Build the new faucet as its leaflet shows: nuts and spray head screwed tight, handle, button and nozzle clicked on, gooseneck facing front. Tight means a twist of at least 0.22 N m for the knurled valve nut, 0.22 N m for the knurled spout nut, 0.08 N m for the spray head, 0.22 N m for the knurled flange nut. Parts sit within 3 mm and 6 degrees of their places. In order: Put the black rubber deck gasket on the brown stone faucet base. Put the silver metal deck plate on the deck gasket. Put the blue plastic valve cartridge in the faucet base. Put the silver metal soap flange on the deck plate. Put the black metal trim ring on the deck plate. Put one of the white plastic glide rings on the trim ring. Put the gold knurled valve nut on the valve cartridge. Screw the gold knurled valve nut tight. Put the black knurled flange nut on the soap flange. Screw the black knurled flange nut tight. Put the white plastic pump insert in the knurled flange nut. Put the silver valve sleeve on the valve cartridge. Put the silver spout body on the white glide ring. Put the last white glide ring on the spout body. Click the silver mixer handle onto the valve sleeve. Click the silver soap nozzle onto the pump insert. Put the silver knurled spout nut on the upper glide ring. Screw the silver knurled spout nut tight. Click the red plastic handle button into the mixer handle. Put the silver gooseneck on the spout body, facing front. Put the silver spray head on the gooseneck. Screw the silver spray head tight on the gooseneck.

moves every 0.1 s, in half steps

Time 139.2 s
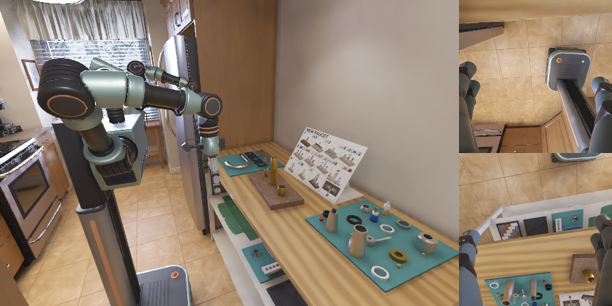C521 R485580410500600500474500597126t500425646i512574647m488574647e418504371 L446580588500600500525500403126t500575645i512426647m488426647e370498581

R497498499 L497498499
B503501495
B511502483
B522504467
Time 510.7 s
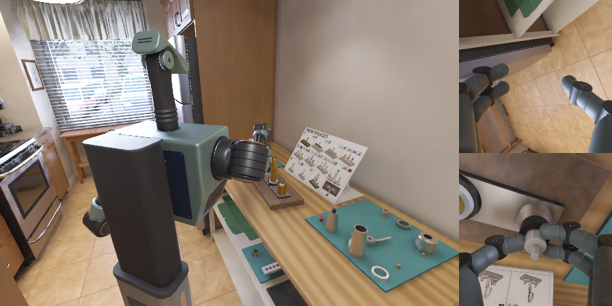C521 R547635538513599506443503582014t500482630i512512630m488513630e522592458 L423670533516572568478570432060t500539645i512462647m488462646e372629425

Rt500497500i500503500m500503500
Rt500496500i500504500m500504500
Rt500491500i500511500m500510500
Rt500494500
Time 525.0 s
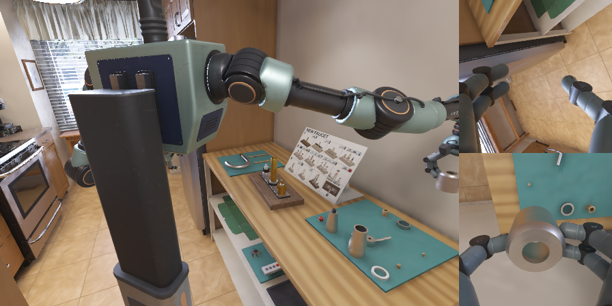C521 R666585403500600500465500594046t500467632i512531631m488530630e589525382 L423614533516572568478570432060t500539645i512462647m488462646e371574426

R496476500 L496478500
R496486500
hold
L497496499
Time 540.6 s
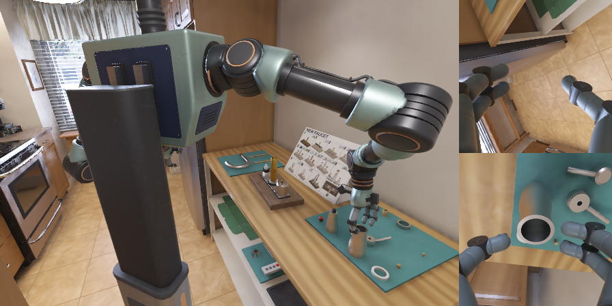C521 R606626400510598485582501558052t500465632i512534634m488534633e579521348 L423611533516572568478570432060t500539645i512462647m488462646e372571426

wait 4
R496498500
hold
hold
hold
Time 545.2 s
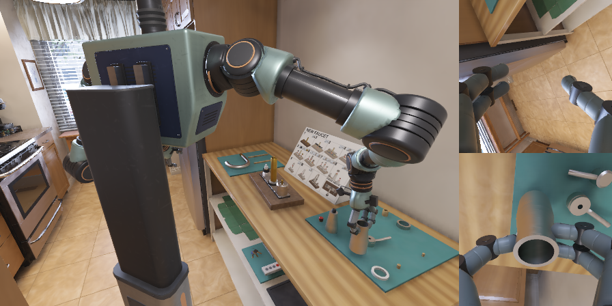C521 R606628400510599486581500558033t500474629i512523631m488524631e577525347 L423611533516572568478570432060t500539645i512462647m488462646e372571426

R496482500
R496488500
R496492500
R497494499
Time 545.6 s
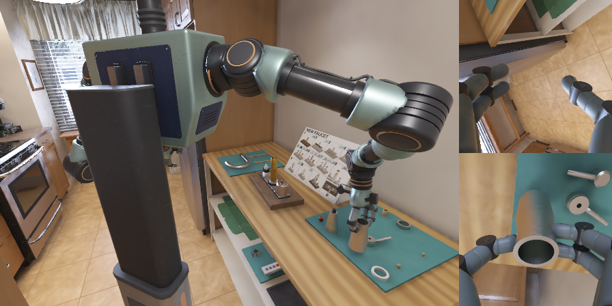C521 R606626401510599486581500558033t500474629i512523631m488524631e579521348 L423612533516572568478570432060t500539645i512462647m488462646e372571426

R497494499
hold
hold
R506484508502498499500
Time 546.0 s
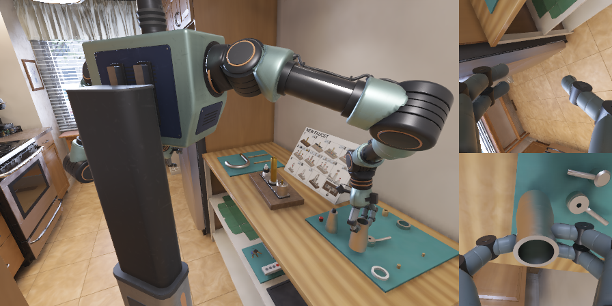C521 R606625401510599486581500558033t500474629i512523631m488524631e579520348 L423612533516572568478570432060t500539645i512462647m488462646e372571426

R517472519502494499500
R526460532502488499500
R530454542502482499500
R528450547502474499500
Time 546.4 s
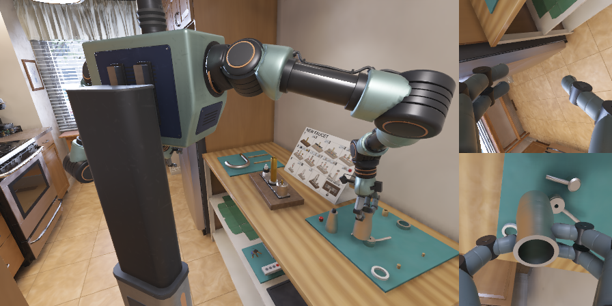C521 R611619407511599488576499565033t500474629i512523631m488524631e582516351 L423611533516572568478570432060t500539645i512462647m488462646e372571426

R522452549500470500500
R521454550500468500500
R519456546500468500500
R515460546500468500500
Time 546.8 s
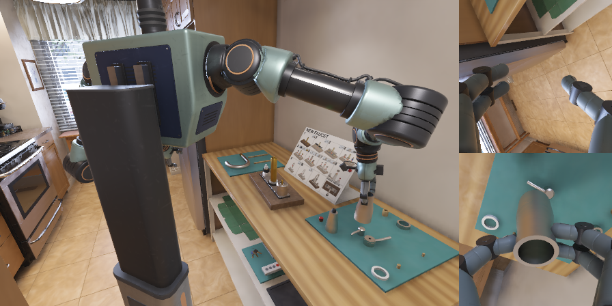C521 R617609418513599491557499582033t500474629i512523631m488524631e582522353 L423611533516572568478570432060t500539645i512462647m488462646e371571426

R508464551502468499500
R496474554502468499500
R490478554499468498500
R485480554499468498500
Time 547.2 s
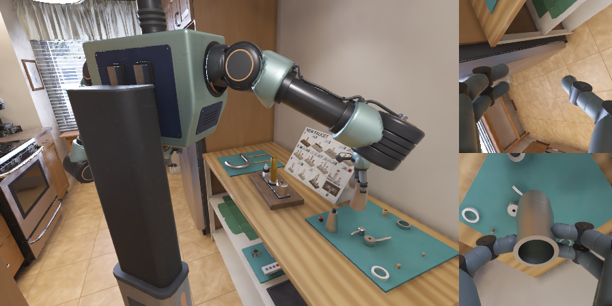C521 R617605428514599495540499592033t500474629i512523631m488524631e579534358 L423612533516572568478570432060t500539645i512462647m488462646e372571426

R485480552501468497500
R485480552502468499500
R486482549500468500500
R488482550500466500500
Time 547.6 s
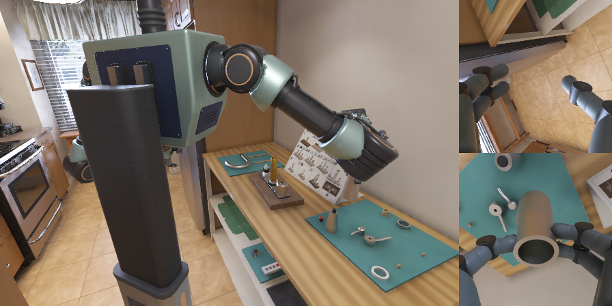C521 R615601441515599499514499599033t500474629i512523631m488524631e575545367 L423611533516572568478570432060t500539645i512462647m488462646e371571425

R488484550500468500500
R489484552499468498500
R487482553499468498500
R488482550502468499500
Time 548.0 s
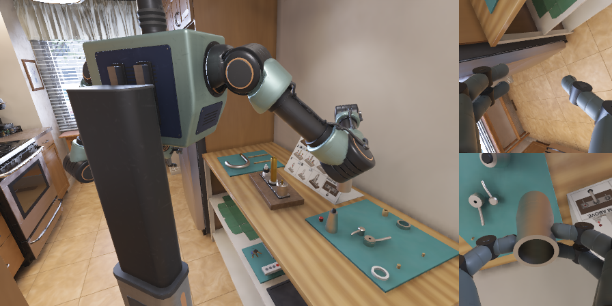C521 R613599452516599502490499600033t500474629i512523631m488524631e571552378 L423612533516572568478570432060t500539645i512462647m488462646e371571425

R486480551502468499500
R480482551500468500500
R471482555500468500500
R464480560500468500500
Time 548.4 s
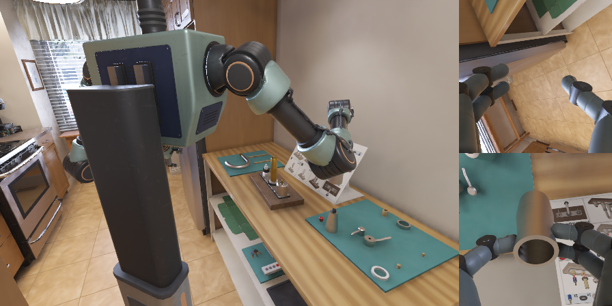C521 R609596464514599506467499594033t500474629i512523631m488524631e567557389 L423612533516572568478570432060t500539645i512462647m488462646e371571425

R462478565501468497500
R460478566502468499500
R459480564500470500500
R461478564500470500500
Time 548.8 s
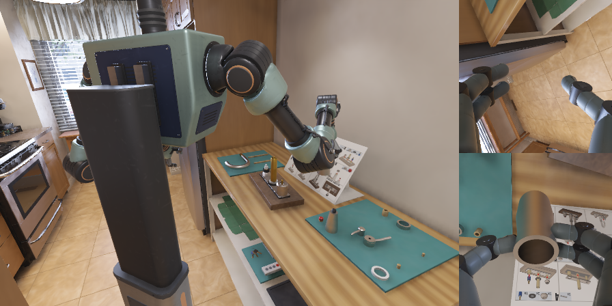C521 R601593478513599509447499585032t500474629i512523631m488524631e561560403 L423612533516572568478570432060t500539645i512462647m488462646e371571425

R461478564500470500500
R462476565502468499500
R460478566502468499500
R455480560500470500500
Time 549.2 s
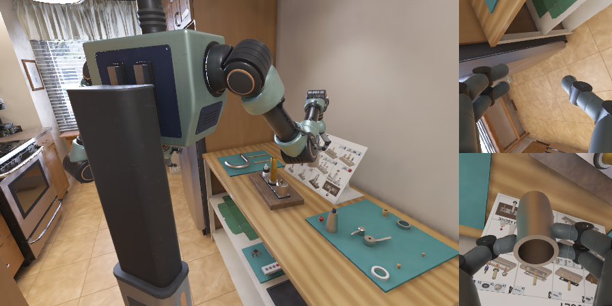C521 R594589492510599512429499570032t500474629i512523631m488524631e554560417 L423612533516572568478570432060t500539645i512462647m488462646e371571425

R451482555500472500500
R443482550500476500500
R438484543502478499500
R433484543502480499500
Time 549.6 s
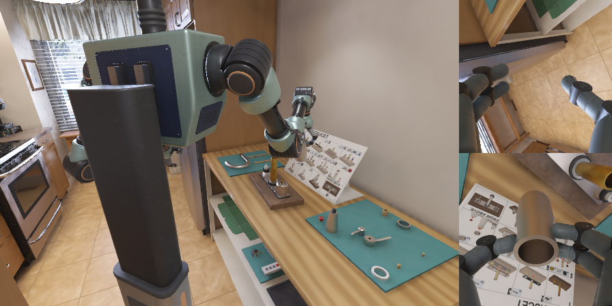C521 R582586503508599514418499557032t500474629i512523631m488524631e546559427 L423612533516572568478570432060t500539645i512462647m488462646e371571425

R432484541500480500500
R432486539500480500500
R434488534500480500500
R430492525500480500500
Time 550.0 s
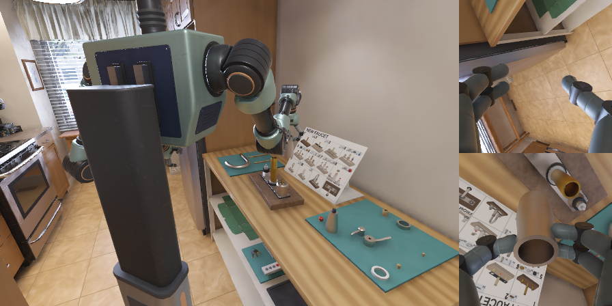C521 R568584511506599515410499544032t500474629i512523631m488524631e536558435 L423612533516572568478570432060t500539645i512462647m488462646e371571425

R426494515500480500500
R433498506500484500500
R441500503501486502500
R460504502500490500500
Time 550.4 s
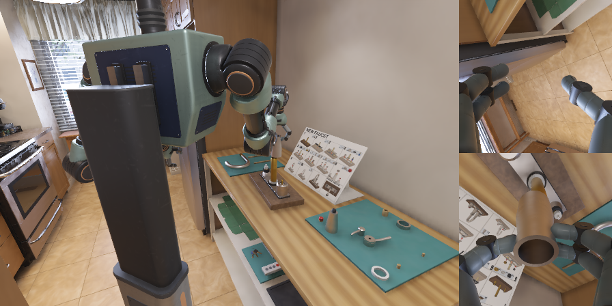C521 R556585513504599515406499534032t500474629i512523631m488524631e525559437 L423612533516572568478570432060t500539645i512462647m488462646e371571425

R474508500500492500500
hold
hold
R501496497
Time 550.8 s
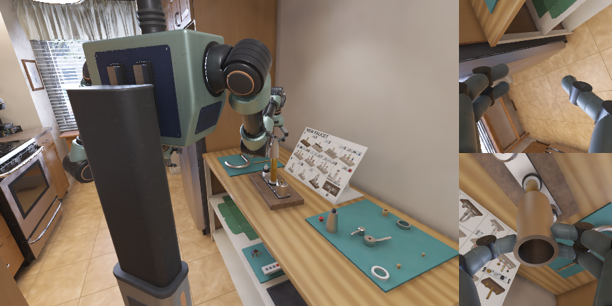C521 R553586513504599515405499531032t500474629i512523631m488524631e523560437 L423612533516572568478570432060t500539645i512462647m488462646e371571425

hold
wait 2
R500494496
hold
hold
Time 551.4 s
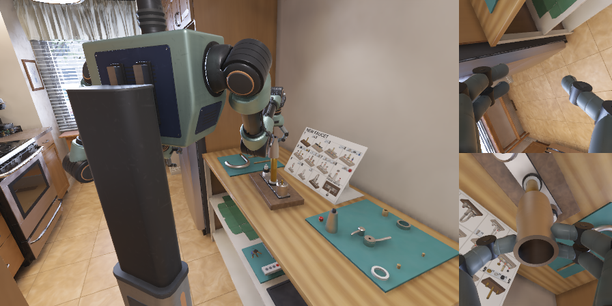C521 R553586513504599515405499531032t500474629i512523631m488524631e523560437 L423612533516572568478570432060t500539645i512462647m488462646e371571425

hold
R502498495
R504498494
R504496494
R504496494
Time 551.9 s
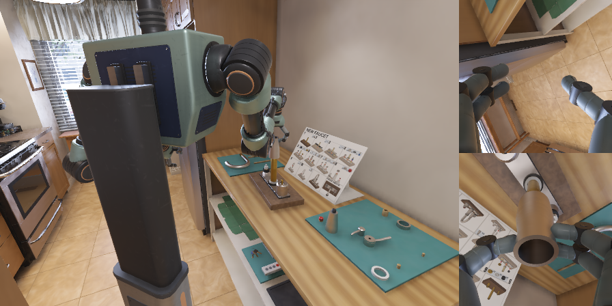C521 R553586513504599515405499531032t500474629i512523631m488524631e523560436 L423612533516572568478570432060t500539645i512462647m488462646e371571425

R502496495498500501500
hold
hold
Rt500509497m500491495
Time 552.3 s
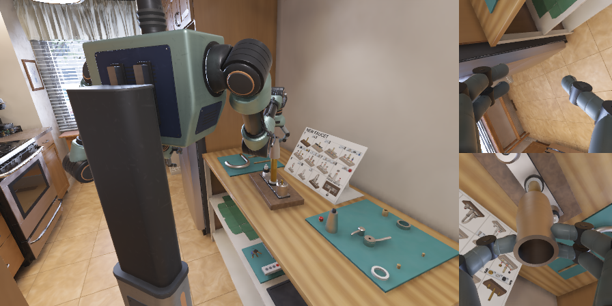C521 R554587513504599514405499531032t500474629i512523631m488524631e524560437 L423612533516572568478570432060t500539645i512462647m488462646e371571425

hold
R499496498
hold
R499498498
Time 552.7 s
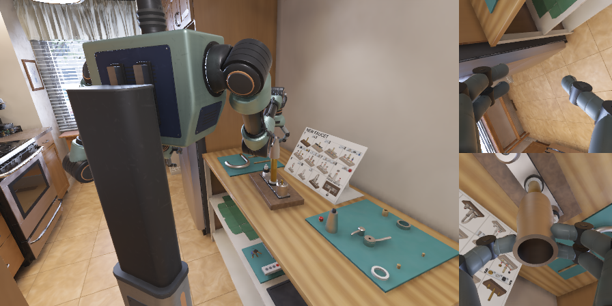C521 R554587513504599514405499531032t500474630i512523631m488524630e524560437 L423612533516572568478570432060t500539645i512462647m488462646e371571425

R499498498
hold
hold
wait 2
R497496499497500499500
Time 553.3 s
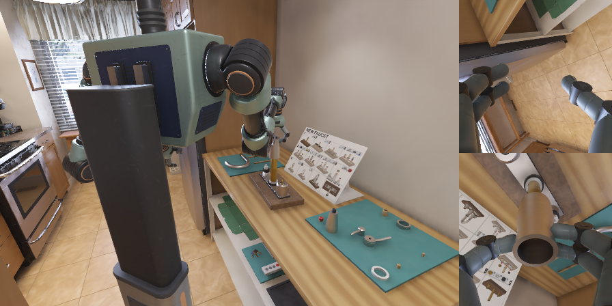C521 R554587513504599514405499531032t500474630i512523631m488524630e524560437 L423612533516572568478570432060t500539645i512462647m488462646e371571425

R497496497497500497500
R497494497497500497500
hold
hold
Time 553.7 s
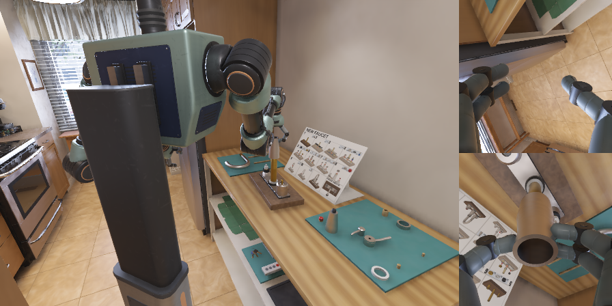C521 R553587513505599512405501531032t500474630i512523631m488524630e523559438 L423612533516572568478570432060t500539645i512462647m488462646e371571425

hold
hold
hold
R500498496m500492497
hold
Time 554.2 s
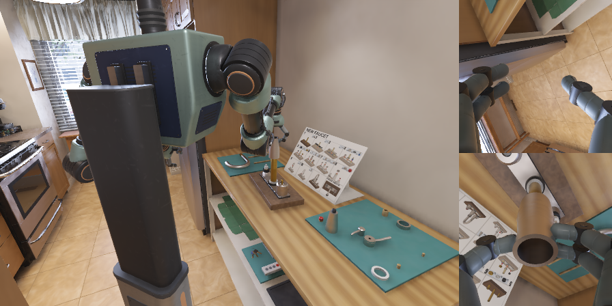C521 R553587513505599512405501531032t500474630i512523631m488524630e523559438 L423612533516572568478570432060t500539645i512462647m488462646e371571425

R500498496
R500498496
R500500496
R500500496
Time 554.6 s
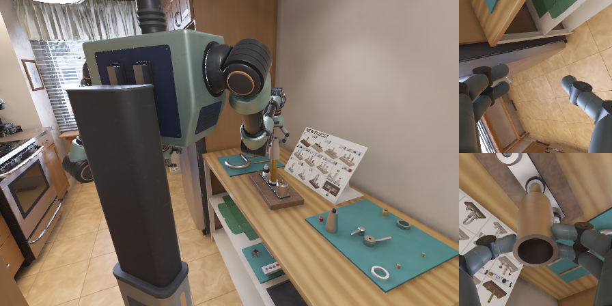C521 R553587513505599512405501531033t500474630i512523631m488524630e523560437 L423612533516572568478570432060t500539645i512462647m488462646e371571425

R500500496
hold
R498498496
R498500496
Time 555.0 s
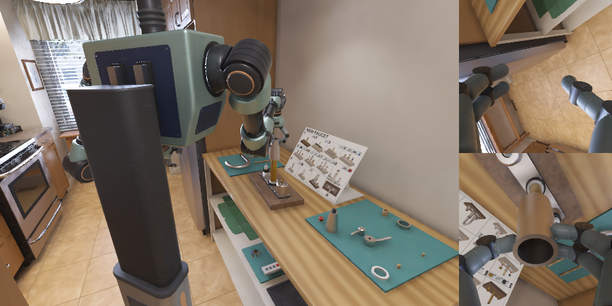C521 R553588512505599512405501531033t500474630i512523631m488524630e523560437 L423612533516572568478570432060t500539645i512462647m488462646e371571425

hold
R501500497
R501500497
R498500496
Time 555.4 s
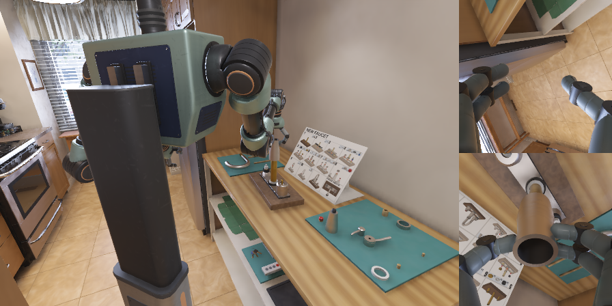C521 R553589512505599512405501531033t500474630i512523631m488524630e523560437 L423612533516572568478570432060t500539645i512462647m488462646e371571425

R498500496
hold
R501500497
hold
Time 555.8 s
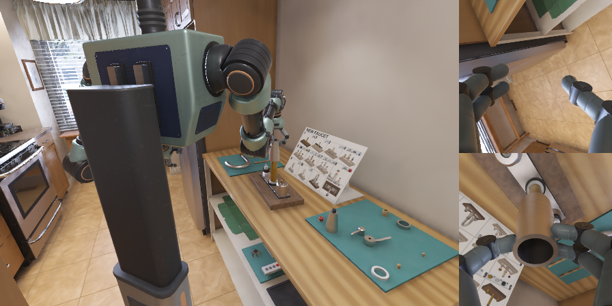C521 R553590512505599512405501531032t500474630i512523631m488524630e522560436 L423612533516572568478570432060t500539645i512462647m488462646e371571425

hold
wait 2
R498498496
R498500496
R499504498
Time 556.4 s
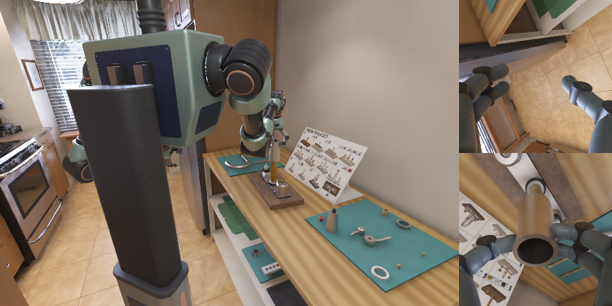C521 R553591512505599512405501531032t500474630i512523631m488524630e522561436 L423612533516572568478570432060t500539645i512462647m488462646e371571425

R501506497
R501508497
R498508496
R498508496
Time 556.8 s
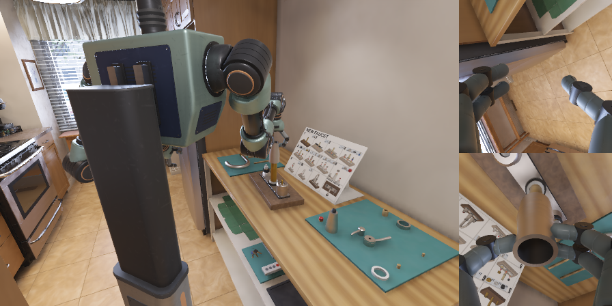C521 R553593512505599512405501531032t500474630i512523631m488524630e522561436 L423612533516572568478570432060t500539645i512462647m488462646e371571425

R498506496
R501506497
R499508498
R499508498
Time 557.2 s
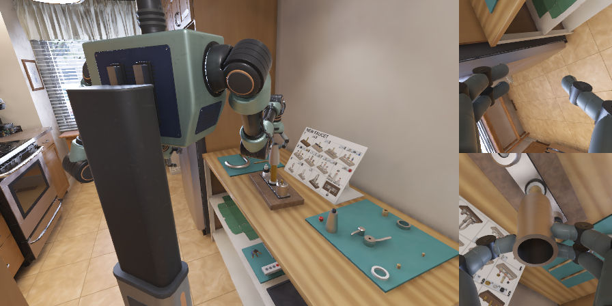C521 R553595512505599512405501531032t500474630i512523631m488524630e522561435 L423612533516572568478570432060t500539645i512462647m488462646e371571425

R498508496
R499506498
R499506498
R501506497
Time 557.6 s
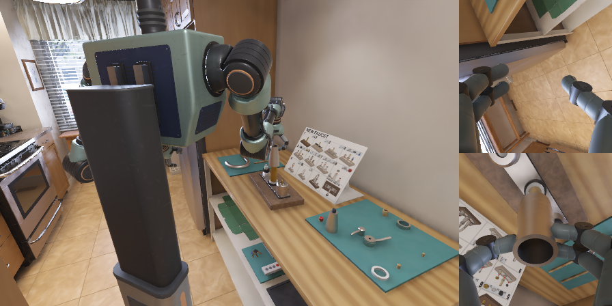C521 R553598513505599512405501531032t500474630i512523631m488524630e522562435 L423612533516572568478570432060t500539645i512462647m488462646e371571425

R501508497
R501508497
R500508496
R500508496
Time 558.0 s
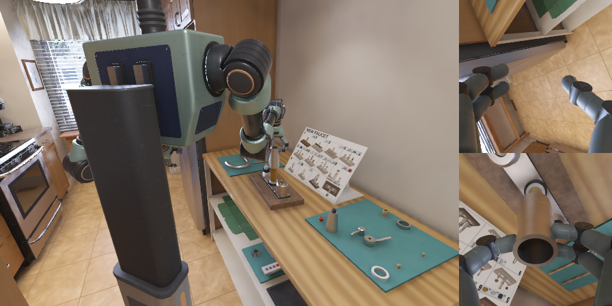C521 R553600513505599512405501531032t500474630i512523631m488524630e522562434 L423612533516572568478570432060t500539645i512462647m488462646e371571425

R498508496
R498508496
R498508496
R499508498
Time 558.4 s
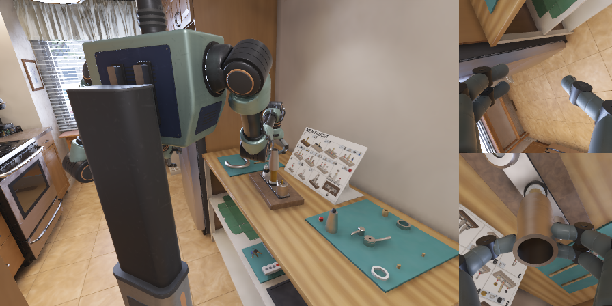C521 R553603513505599512405501531032t500474630i512523631m488524630e522563433 L423612533516572568478570432060t500539645i512462647m488462646e371571425

R501508497
R501508497
R498506496
R498506496
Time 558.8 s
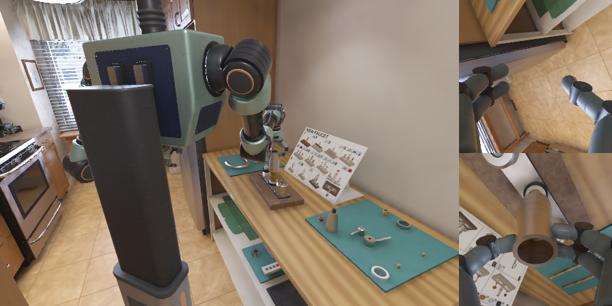C521 R553605513505599512405501531032t500474630i512523631m488524630e522563433 L423612533516572568478570432060t500539645i512462647m488462646e371571425

R499506498t500510496m500493498
R499508498
R499508498
R500508496
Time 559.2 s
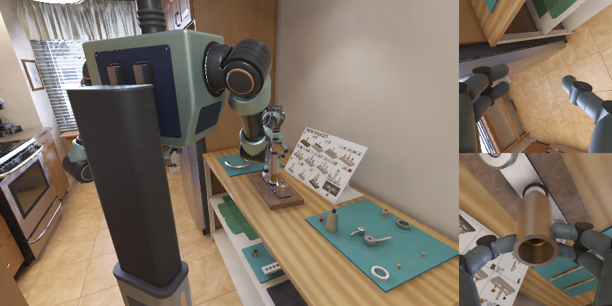C521 R553608513505599512405501531032t500474630i512523631m488524631e522563433 L423612533516572568478570432060t500539645i512462647m488462646e371571425

R501506497
R499506498
R498506496
R498508494
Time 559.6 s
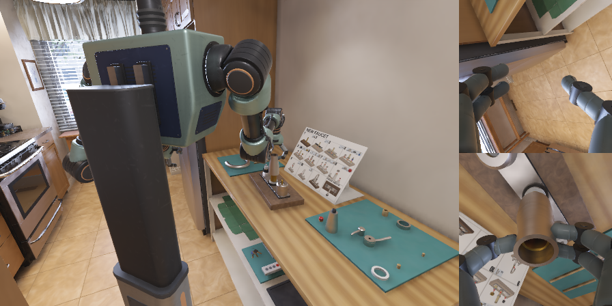C521 R553610513505599512405501531032t500474630i512523631m488524631e522564432 L423612533516572568478570432060t500539645i512462647m488462646e371571425

R498508496
R498508496
R498508496
R498508496
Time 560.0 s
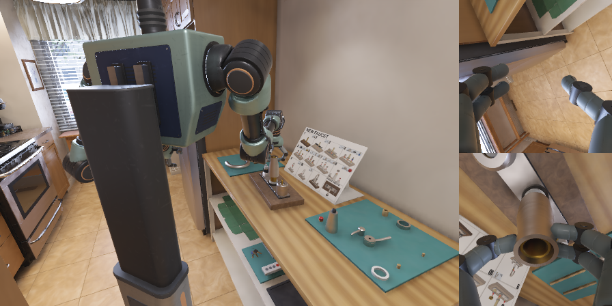C521 R553613513505599512405501531032t500474630i512523631m488524631e522564432 L423612533516572568478570432060t500539645i512462647m488462646e371571425

R498508496
R498506496
R498508496
R498508496
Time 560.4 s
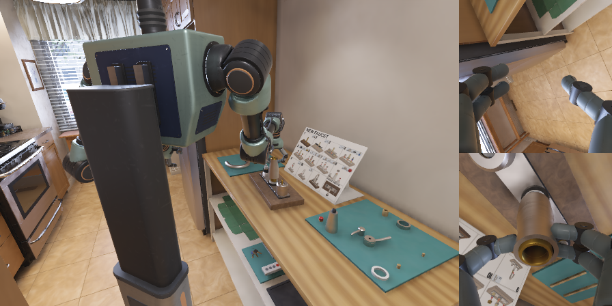C521 R553615513505599512405501531032t500474630i512523631m488524631e522564432 L423612533516572568478570432060t500539645i512462647m488462646e371571425

R500508496
R498506496
R499506498
R499506498
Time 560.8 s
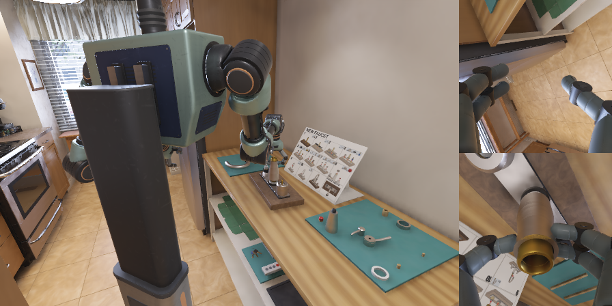C521 R553617513505599512405501531032t500474630i512523631m488524631e522564431 L423612533516572568478570432060t500539645i512462647m488462646e371571425

R499506498
R499508498
R499508498
R499506498
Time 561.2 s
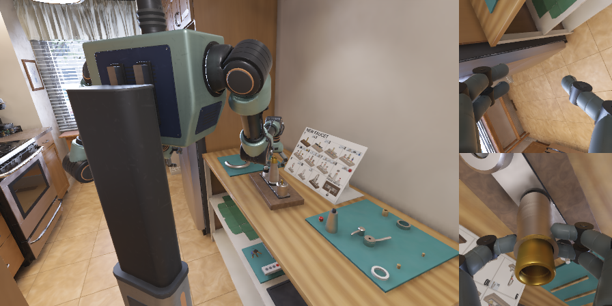C521 R553620513505599512405501531032t500474630i512523631m488524631e522564431 L423612533516572568478570432060t500539645i512462647m488462646e371571425

R499504498
R500504496
R500506496
hold
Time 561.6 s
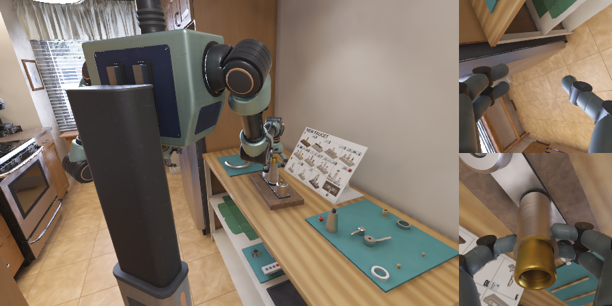C521 R553621513505599512405501531032t500474629i512523630m488524631e522564431 L423612533516572568478570432060t500539645i512462647m488462646e371571425

R501496497
hold
hold
hold
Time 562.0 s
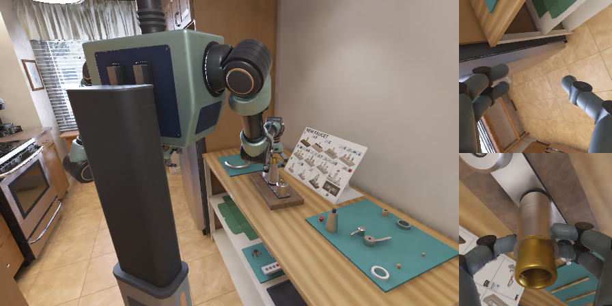C521 R553620513505599512405501531032t500474630i512523630m488524631e522564431 L423612533516572568478570432060t500539645i512462647m488462646e371571425

R498498496
hold
Rt500507497i500494498m500494498
R499500498t500502499i500498499m500498499
Rt500499500i500501500m500501500
Rt500498500i500502500m500502500
Rt500497500i500504500m500503500
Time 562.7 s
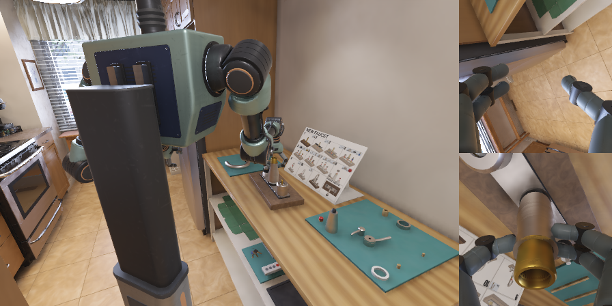C521 R553620513505599512405501531035t500472630i512524630m488526631e522564431 L423612533516572568478570432060t500539645i512462647m488462646e371571425

Rt500496501i500505500m500504500
Rt500492503i500508502m500508502
Rt500494502i500507502m500506502
Rt500497501
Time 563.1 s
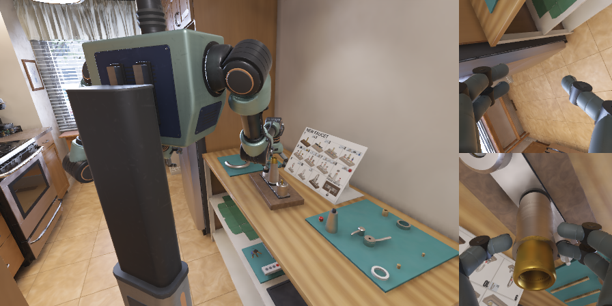C521 R553621513505599512405501531049t500466632i512531632m488532632e522564431 L423612533516572568478570432060t500539645i512462647m488462646e371571425

hold
hold
hold
R500476496498500501500
R500452496496500502500
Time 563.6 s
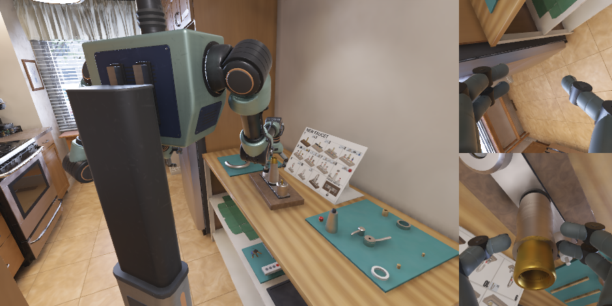C521 R553619512505599511405501531051t500465632i512533632m488533633e522564431 L423612533516572568478570432060t500539645i512462647m488462646e371571425

R500426500496500502500
R499418498494502502500
R515430483494508502500
R533456465495514504500
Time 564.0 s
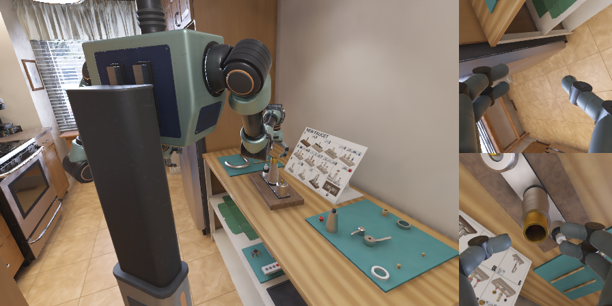C521 R553606512504600509405501532051t500465632i512533632m488533633e523562434 L423612533516572568478570432060t500539645i512462647m488462646e371571425

R554486447497520503500
R565502437496524502500
R571510430496528502500
R569510432499528503500
